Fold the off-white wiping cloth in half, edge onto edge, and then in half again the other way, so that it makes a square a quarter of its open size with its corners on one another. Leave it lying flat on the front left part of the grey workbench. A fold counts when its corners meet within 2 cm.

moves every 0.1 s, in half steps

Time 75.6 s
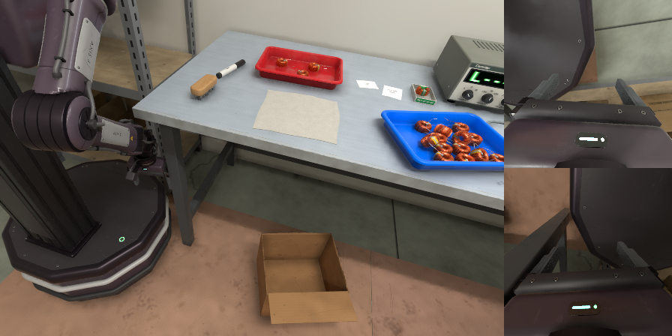C544 R427682412500600510400499508110e427567341 L323682445503600509413498549110e286567384

R500502500500500500460 L500502500
R491508486500500500460
R476510464500500500460
R462508437500500500460
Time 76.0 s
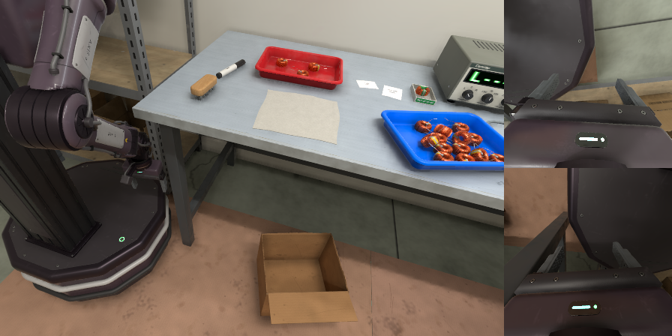C544 R424682408500600510400499508093e427565339 L323682445503600509413498549110e286566384

R455502416500500500460
R460492411498502500460e531450473
R472484420498504502460e601460486
R483476424498504502468e641468506
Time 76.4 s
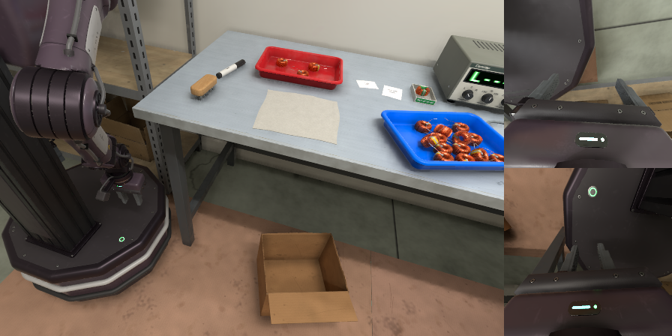C544 R415679388499600509401498510029e437555334 L322682445503600509413498549110e286566384

R495460423497504503500e651466526
R504446425495506503500e646460542
R514444442497506503500e619462548
R519450463497504503500e588466544
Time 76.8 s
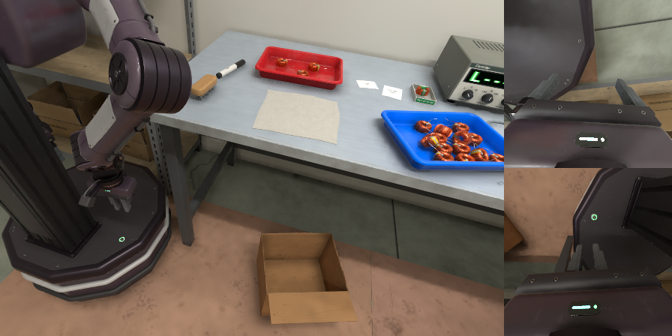C544 R417666374497600507401496514018e467547342 L323682445503600509413498549110e286566384

R513472483e549480528
Re517496511
R500506502
hold
hold
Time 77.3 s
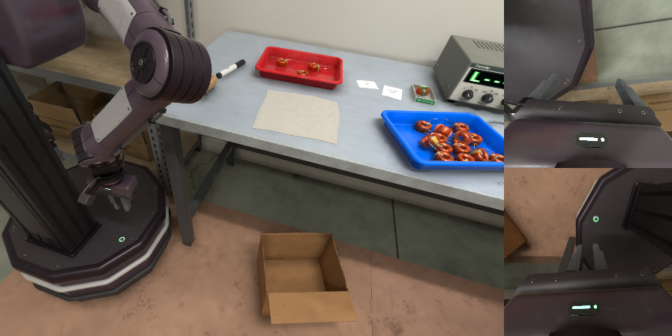C544 R418663372496600506401496514018e474544345 L323682445503600509413498549110e286566384

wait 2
R498510502
hold
R498508502
hold
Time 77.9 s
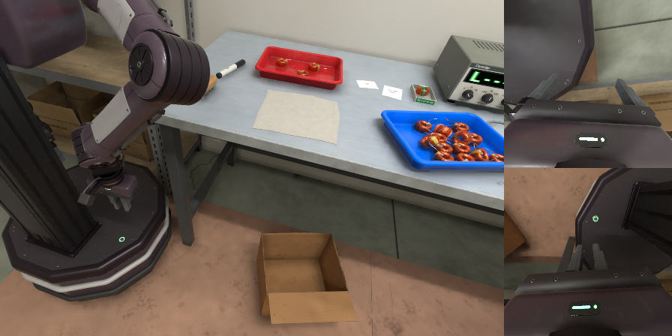C544 R418664373496600506401496514018e473545345 L323682445503600509413498549110e286566384

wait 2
R500500500e498494500 L500500500e500494500
R500488500e498484500 L500490500e500484500
R500476500e500472500 L500478500e500470500
R500464500e500462502 L500466502e500460500
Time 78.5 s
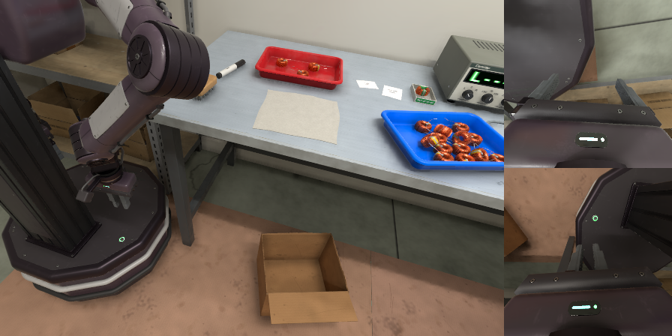C544 R418660373496600506401496514018e473541345 L323678444503600509413498549110e286563384

R500456500e502454502 L500456502e498452498
R500456502e502454500 L498456500e498454498
R500462502e500460500 L498464500e500458498
R500466502e500464500 L500468500e500462500
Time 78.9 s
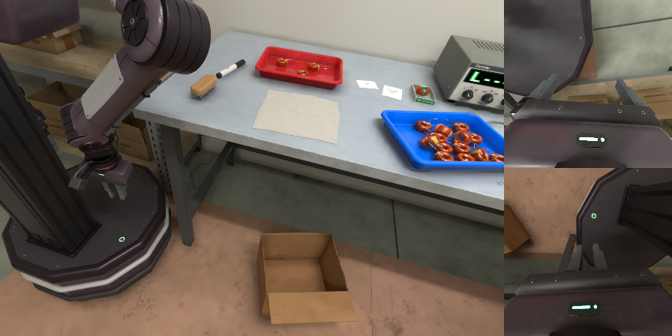C544 R418650373496600506401496514018e474531345 L322668445503600509413498549110e285553384

R500470502e498466500 L500470502e500464500
R500470500e498464500 L500470502e500464500
R498468500e498464500 L500468502e500462500
R498468500e498464500 L500468500e500462500
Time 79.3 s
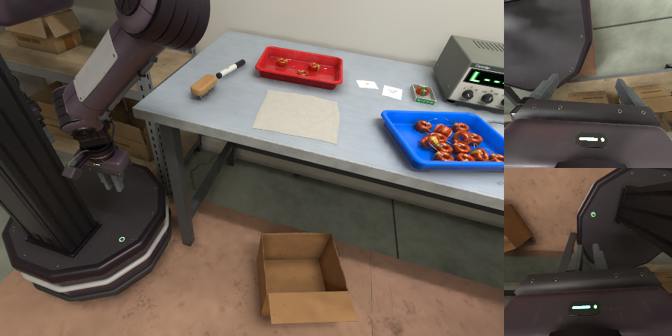C544 R418641372496600506401496514018e474523345 L323659445503600509413498549110e285544384

R500470502e498464500 L500470500e500462500
R500468502e498462500 L500468500e500462500
R500468502e498462500 L500468502e500462500
R500470500e498464498 L500472500e502464502
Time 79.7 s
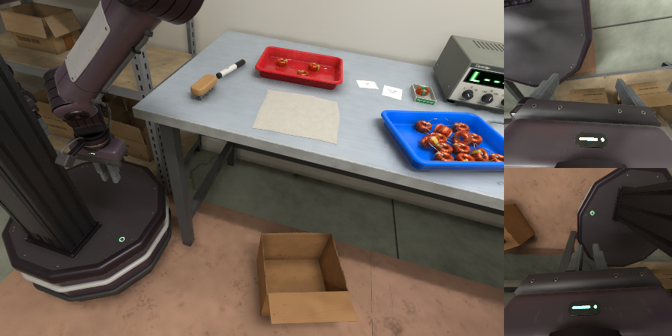C544 R418633373496600506401496514018e474514345 L323651445503600509413498549110e285536384

R500476500e496468499 L500480500e503468503
R498488502e496480499 L500490500e503480503
Re496494499
R500506500
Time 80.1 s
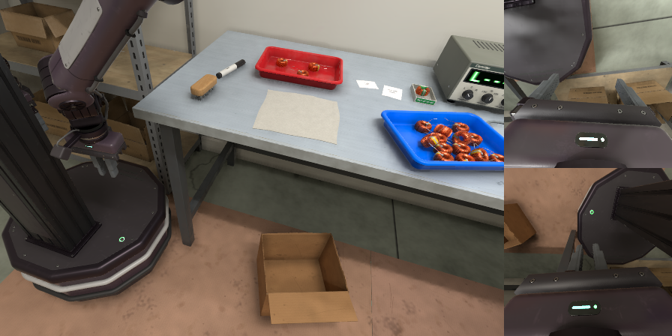C544 R418629373497600506401496515018e473510345 L323647444503600509413498549110e286531384

hold
hold
hold
R513482495e532488524 L498506502
R528460490500502500500e566474551
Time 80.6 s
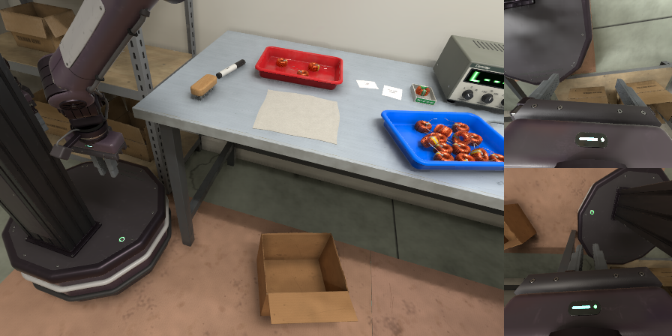C544 R419627372496600506401496514018e476509347 L323647444503600509413498549110e286531384

R545448488e582464574
R557440488498502500500e584454592
R566432483e580440603
R574432484498502500500e567432610
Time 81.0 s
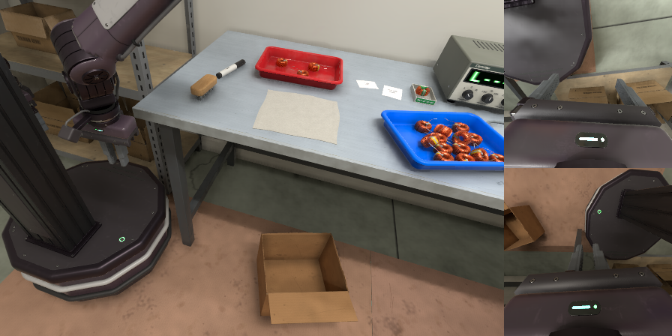C544 R429615369496600505401495516018e494498366 L323647445503600509413498549110e286531384

R581434484e553428611
R583438486500502500500e533420603 Le500498498
R588442489500502500500e515412587
R590444489500502500500e503408581
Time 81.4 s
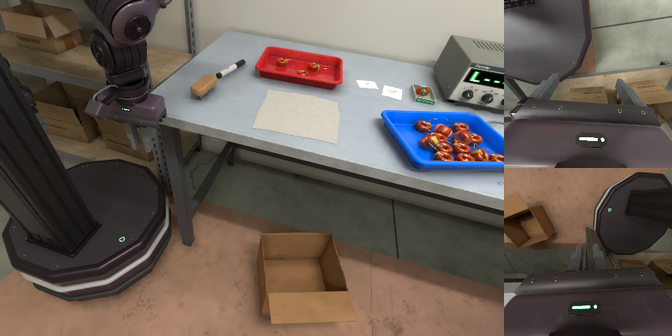C544 R449598365496600504402495517018e502481389 L323647445503600509413498549110e286532384

R590442489498502500500 L500502500
R592444492498502500500
R593448494
R595450496500502500500
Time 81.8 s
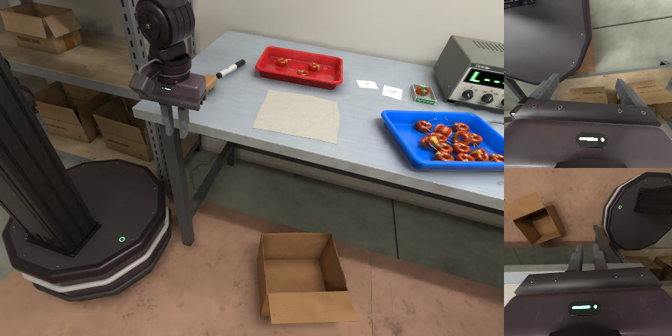C544 R470585363495600503402495519018e500464406 L323647445503600509413498549110e286532384

R596452497
R597456501498502500500e478466548
R597458505498502502500e480472539
R600460507498502502500e481476527
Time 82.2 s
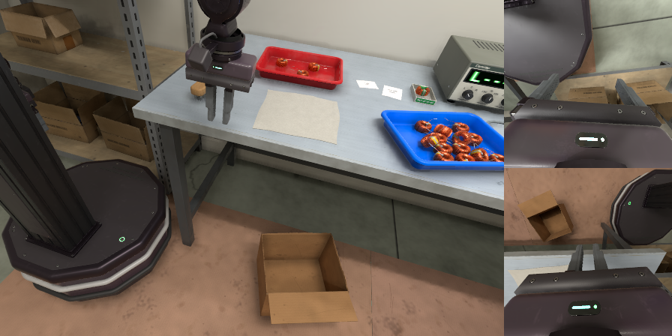C544 R492575363494600502402494520018e495456417 L323647445503600509413498549110e286531384

R601462511500502500500e485478516
R599464513500502500500e490484508
R600468519498502500500
R600474525
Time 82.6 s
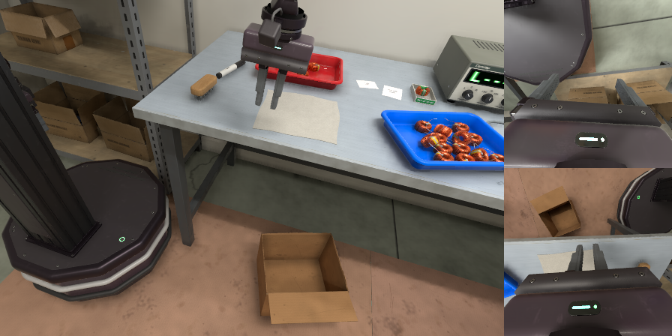C544 R514567366493600502403493522018e492452419 L323647445503600509413498549110e286532384

R601476531
R600480535
R595486541500502498500e507504484
R591492550e509512486
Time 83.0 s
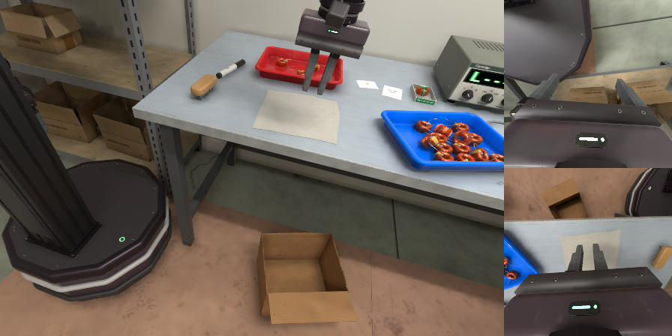C544 R537562374493600501403493523018e493451415 L323647445503600509413498549110e286532384

R583498553e511514483
R574502556e513516483
R558504551e512516487
R542506542
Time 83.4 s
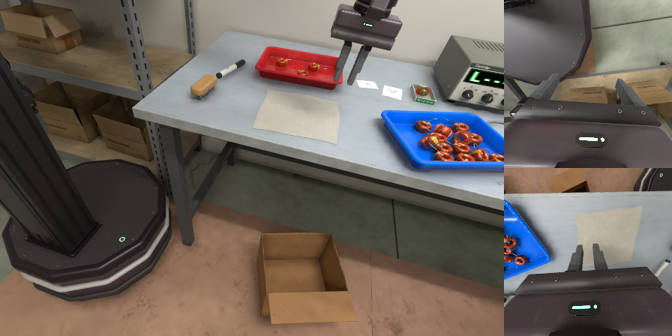C544 R552562385493600501403493523018e495455412 L323647445503600509413498549110e286532384

R522504524
hold
hold
R498500498
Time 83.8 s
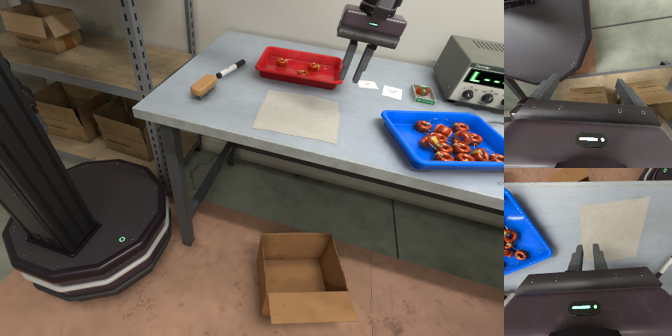C544 R557563389493600501403493523018e496456412 L323647445503600509413498549110e286532384

hold
hold
R498498498
R497496497
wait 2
